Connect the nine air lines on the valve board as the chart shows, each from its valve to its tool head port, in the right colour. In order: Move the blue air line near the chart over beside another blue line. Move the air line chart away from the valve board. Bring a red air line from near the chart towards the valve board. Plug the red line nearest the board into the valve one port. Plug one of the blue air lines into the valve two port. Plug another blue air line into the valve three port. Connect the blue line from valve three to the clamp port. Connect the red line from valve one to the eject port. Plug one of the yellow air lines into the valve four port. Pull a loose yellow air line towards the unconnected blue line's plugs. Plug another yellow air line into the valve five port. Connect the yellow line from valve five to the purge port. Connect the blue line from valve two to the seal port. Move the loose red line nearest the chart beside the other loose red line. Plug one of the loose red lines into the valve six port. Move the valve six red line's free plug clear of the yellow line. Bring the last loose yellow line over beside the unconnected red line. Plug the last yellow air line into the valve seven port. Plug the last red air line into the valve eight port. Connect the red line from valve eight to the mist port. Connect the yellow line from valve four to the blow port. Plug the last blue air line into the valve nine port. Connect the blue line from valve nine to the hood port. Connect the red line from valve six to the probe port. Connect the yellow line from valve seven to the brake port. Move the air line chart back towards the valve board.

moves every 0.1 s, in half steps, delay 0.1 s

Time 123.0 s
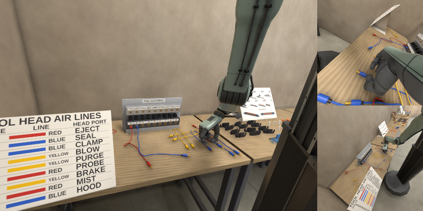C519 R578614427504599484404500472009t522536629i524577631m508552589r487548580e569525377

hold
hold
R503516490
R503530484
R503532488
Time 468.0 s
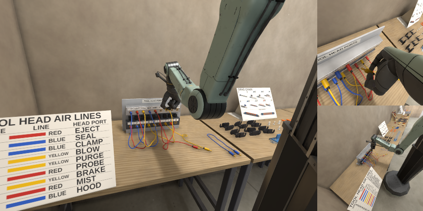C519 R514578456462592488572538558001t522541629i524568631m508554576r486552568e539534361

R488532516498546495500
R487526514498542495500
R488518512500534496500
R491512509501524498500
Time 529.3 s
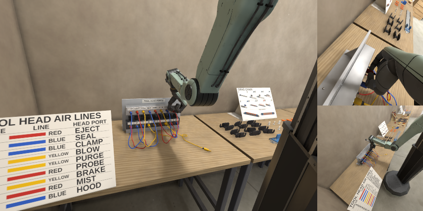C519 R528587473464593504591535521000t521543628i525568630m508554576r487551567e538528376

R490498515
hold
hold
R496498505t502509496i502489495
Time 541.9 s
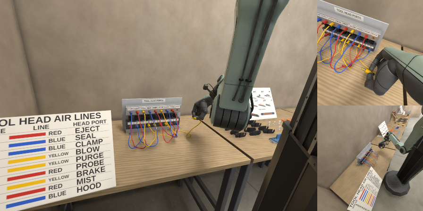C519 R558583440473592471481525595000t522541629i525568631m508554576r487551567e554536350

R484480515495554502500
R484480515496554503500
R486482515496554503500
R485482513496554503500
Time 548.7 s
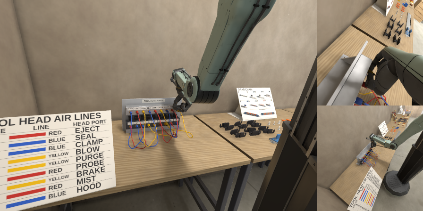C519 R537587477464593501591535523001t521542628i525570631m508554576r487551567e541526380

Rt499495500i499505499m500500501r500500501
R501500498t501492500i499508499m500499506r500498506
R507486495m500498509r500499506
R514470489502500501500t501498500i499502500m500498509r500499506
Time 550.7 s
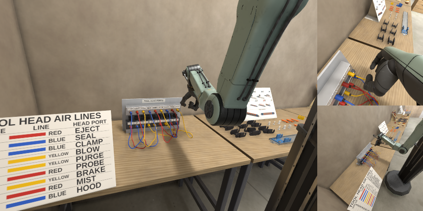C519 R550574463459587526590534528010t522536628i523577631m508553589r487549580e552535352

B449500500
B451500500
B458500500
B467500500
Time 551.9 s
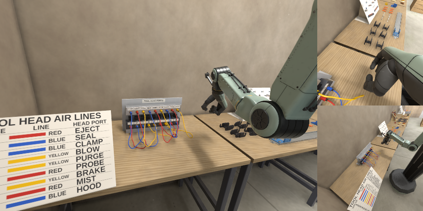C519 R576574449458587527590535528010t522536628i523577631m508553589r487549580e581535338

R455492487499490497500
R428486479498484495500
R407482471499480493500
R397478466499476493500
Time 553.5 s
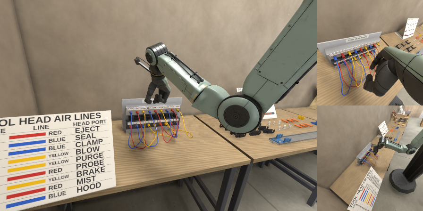C519 R491556418469595501558518580010t522536628i523577631m508553589r487549580e556531339

R389476458500474496500
R390474456500474496500
R390476456501474494500
R389476454503474495500
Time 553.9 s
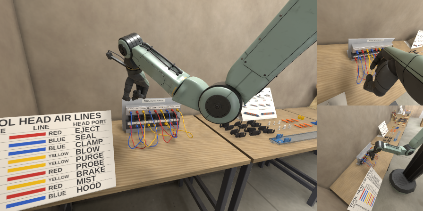C519 R466550408475597496541514590010t522536628i523577631m508553589r487549580e542526340

R389476454503474495500
R392478453503474495500
R392480453503474495500
R391482450503472495500
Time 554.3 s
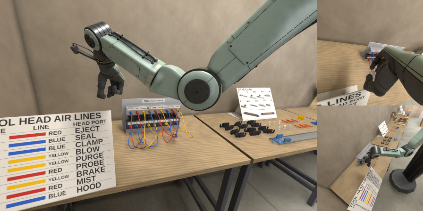C519 R442546397482598494523510597010t522536628i523577631m508553589r487549580e526517340

R390484447502470492500
R394490447502468492500
R397496446503468493500
R412510447503468493500
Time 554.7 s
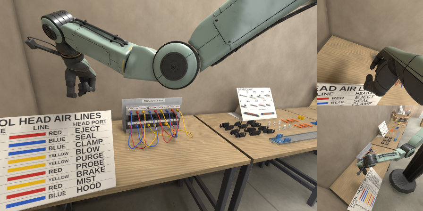C519 R418543386491599492501508600010t522536628i523577631m508553589r487549580e510504337

R429522448502468492500
R451532459502474492500
R474536472503480495500
R489528486502488496500
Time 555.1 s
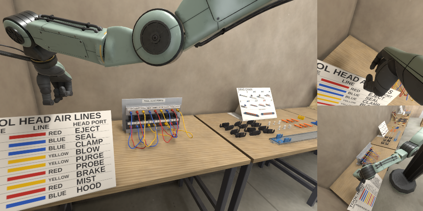C519 R404549375500600493480507598010t522536628i523577631m508553589r487549580e499492333

R497512496
hold
hold
hold
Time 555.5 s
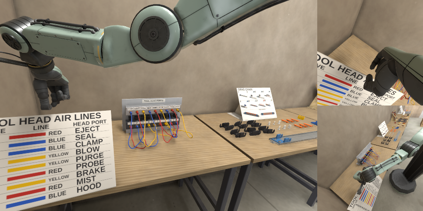C519 R403551374502600494477507597010t522536628i523577631m508553589r487549580e498490332

hold
hold
R499500502
hold
hold
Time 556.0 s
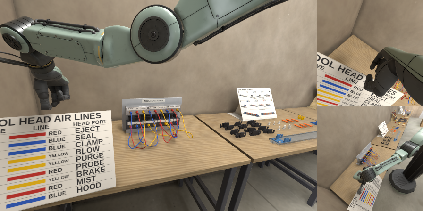C519 R403551374501600494477507597010t522536628i523577631m508553589r487549580e498490332

R500502500
R500516496
R503528490500498500500
R504538487
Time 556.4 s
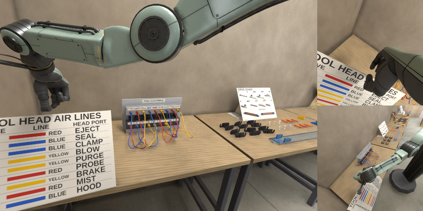C519 R403553373501600493477507597010t522536628i523577631m508553589r487549580e498490332

R502540487
R502536487
R503530490
R503518495
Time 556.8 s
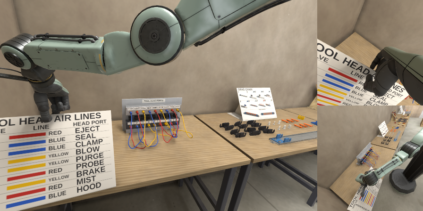C519 R404562370502600494476507597010t522536628i523577631m508553589r487549580e499491331

R502510496498500499500
Rm499499502
hold
Rt500501500i500498500
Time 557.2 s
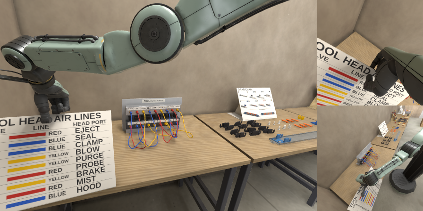C519 R404562371501600493476507597010t522536628i523577631m508553588r487549580e498491331

Rt500504500i501495500m500500502
hold
Ri501495500
Rt500502500i500495500
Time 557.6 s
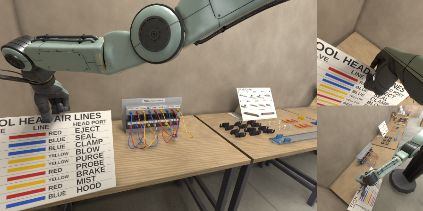C519 R404562371501600493476507597004t522539628i524572631m508552588r487549580e498491331

Ri500495500
Rt500502500i501495500
Rt500503500i501495500
Rt500504500i501495500
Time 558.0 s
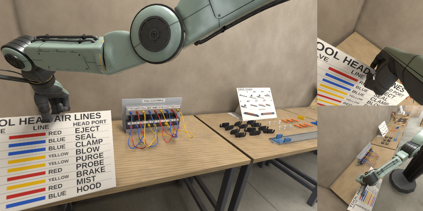C519 R404562371501600493476507597000t523541628i525567631m508553588r487549580e498491331

Rt500504500i500500499
Rt500504500
R504508491502500501500t500501499i500497498
R506504487504500502500t500504497i501492496m500500499r500500498
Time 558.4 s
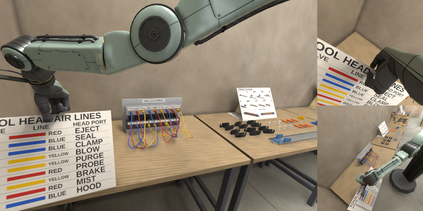C519 R404562370501600493476507597000t522545629i525567631m508553588r487549580e498491331

R507500481508500502500t501508495i502488494m500500496r500500496
R509494476510500503500t501510495i502488494
R513488468512500503500m500500496r500500496
R514486467515500505500m500500496r500500497
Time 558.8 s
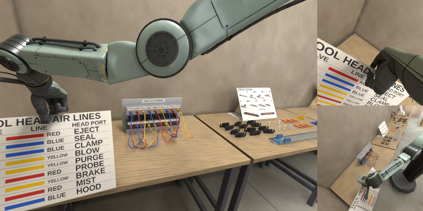C519 R405561366499600499476501597000t522545628i525565631m508553585r487549576e502497327

R517484459519500507500r500500497
R520480454521500508500m500500496r500501497
R519472451521500508500
R519462456519500507500m500500497r500501497
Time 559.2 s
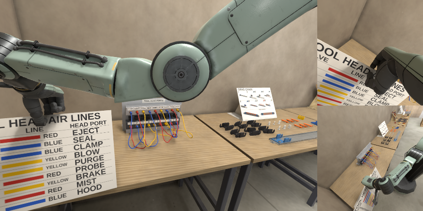C519 R409557357494599513477486596000t522545628i525564631m508553580r487549572e509506319

R522456464512502503500m500500497r500501497
R524442474506508501500t502511495i502489494m500501497r500501497
R528428474503512499500
R538422476501514498500r500501498
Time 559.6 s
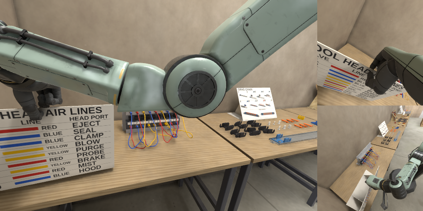C519 R414545350492597521481478596000t522545628i525563631m508554576r487551569e513510313

R558444490501514498500
R577470506501514498500
R589488518500514500500
R593494524500514500500
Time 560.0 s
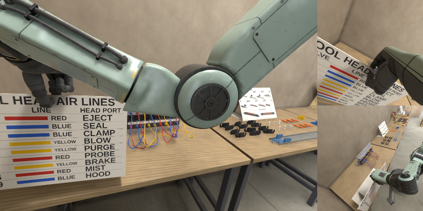C519 R427536349494597521490478597000t522545628i525563632m508554576r487552567e518514312

R595498528501510498500
R594498527501506498500
R594498527501506498500
R593502529501506498500
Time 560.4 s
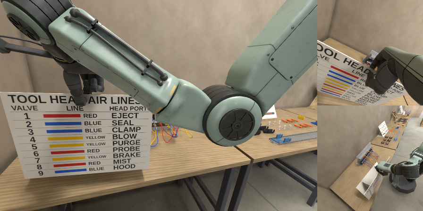C519 R448536355495598521496478598000t522545628i525562631m508554576r487552567e531524314

R583520531501508498500
R571538532501510498500
R561546529501510498500
R556546527501510498500
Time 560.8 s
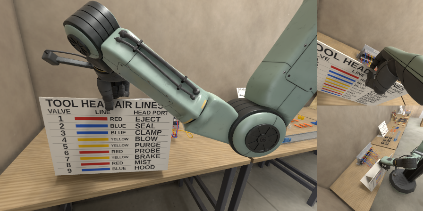C519 R465542361497598522502479598000t522545628i525562631m508554576r487552567e546531316

R541544517
R523544509503504499500
R507544503
R500542504500500500500t503511494
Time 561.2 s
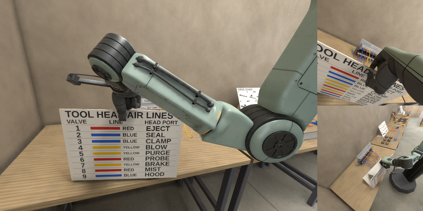C519 R473552365498597522506478597000t521545628i525562631m508554576r487552567e556534317

R498532519491500500500
R496532540486500498500
R495536553481498498500
R494540555479498497500
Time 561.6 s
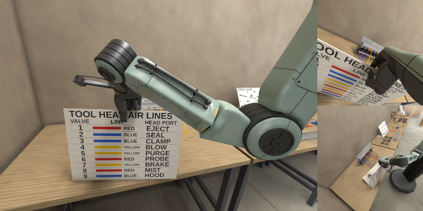C519 R472555370497599516506484599000t521546626i525563631m508555574r487552567e555534319

R493542552480500495500
R492544549484500497500
R492540545487500498500
R495534542492502498500
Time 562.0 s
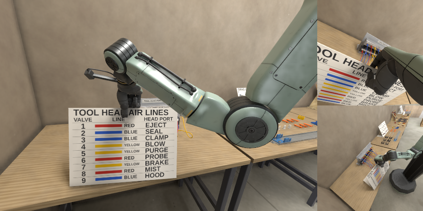C519 R470558382499600502505498600000t521545627i525563631m508556575r487552567e550532325

R494526537
R491520533500502500500
R489514532
R488508534500500500500
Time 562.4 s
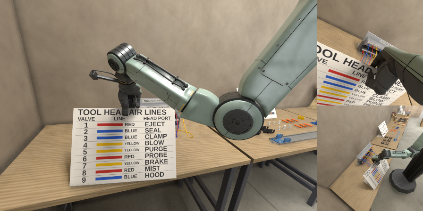C519 R469561391500600497506503600000t521545628i525564632m508555576r487552567e547530330

R488502539
R491500538t503511495i503488492
R493504532497502501500
R497508525493502501500
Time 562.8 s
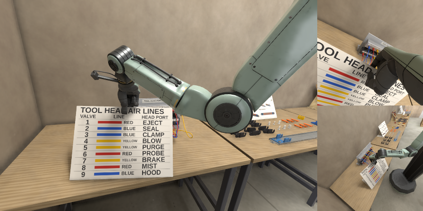C519 R466562399500600496505504600000t521545628i525564632m508554576r487552567e544528334

R500506513495500502500
hold
hold
R500500500
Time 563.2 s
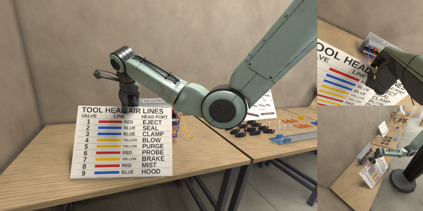C519 R466563401499600492506508600000t521545628i525564632m508554576r487552567e542527336

hold
Rt501506498i501494496
Rt501500500i500499500
Rt500499500i500501500
hold
Rt500499500i500501500
Rt500498500
Rt500495500i499505499m500500501r500500501
Rt501491501i499512498m500499506r500498506
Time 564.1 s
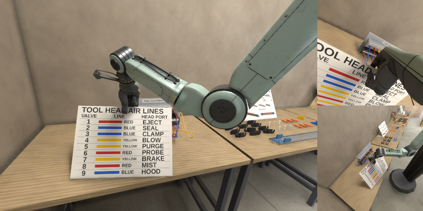C519 R466563401499600493506507600000t521543628i525566633m508554576r487552567e542527336

Rt501489502i498514498m500498509r500497508
Rt501488501i499512499m500499509r500497508
Rt500489500i499510499m500501507r500499506
Rt499489503i499510500m500502508r500500504
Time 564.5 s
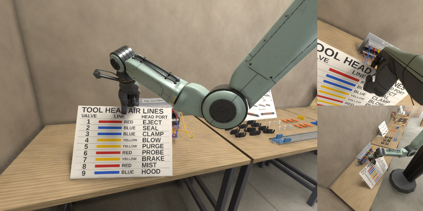C519 R466563401499600493506507600015t522532629i523580631m508552583r487548575e542527336

Rt497489510i498510504m500501507r500500503
Rt496489514i497509509m500501507r500500502
Rt496493510i498507509m499501508
R502510501t499498502m499501508
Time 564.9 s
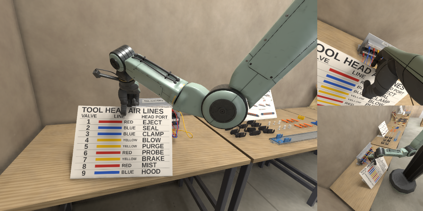C519 R466562401499600494506506600035t519518638i521592635m508552587r487548579e542527336

hold
Rt501502497
R500506504t502501498
R498492508
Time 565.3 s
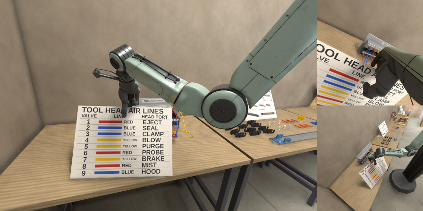C519 R466562401499600494506506600038t518516640i520596640m508551590r487548580e542527336

R498478514498500499500t501500499
R495468515m500500499
R496464513m500499496
R497466512m500499495
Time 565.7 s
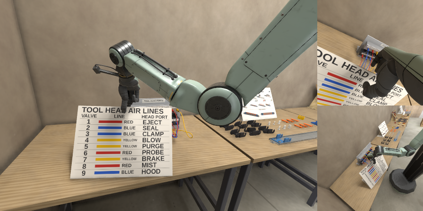C519 R465557404500600493506507600039t520517639i520596640m507553595r487548580e540525338

R497464510
R497462507
R497462505
R497462505
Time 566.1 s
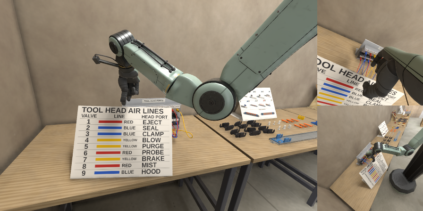C519 R465549406500600493506507600038t520517639i520596640m507552590r487548580e537523341

R497460505
R499462506
R499462506
R497460505
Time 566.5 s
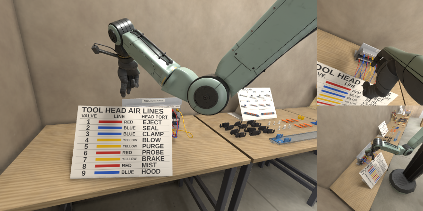C519 R464541407500600493506507600038t520517639i520596640m507552590r487548580e534521343

R498470504
hold
R500498500
hold
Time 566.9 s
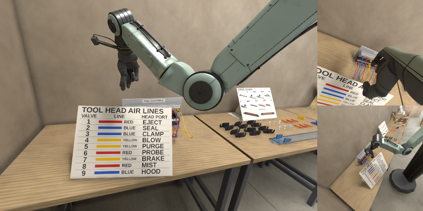C519 R464535408500600493506507600038t520517639i520596640m507552590r487548580e531519345

hold
hold
hold
hold
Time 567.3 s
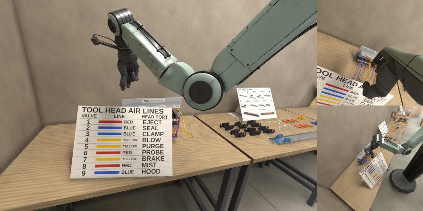C519 R464535408500600493506507600038t520517639i520596640m507552590r487548580e531519345

hold
hold
hold
hold
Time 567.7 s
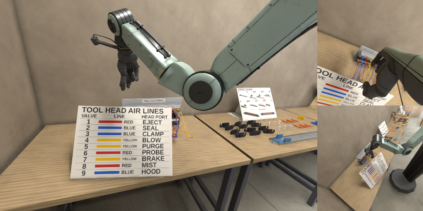C519 R464535408500600493506507600038t520517639i520596640m507552590r487548580e531519345

done
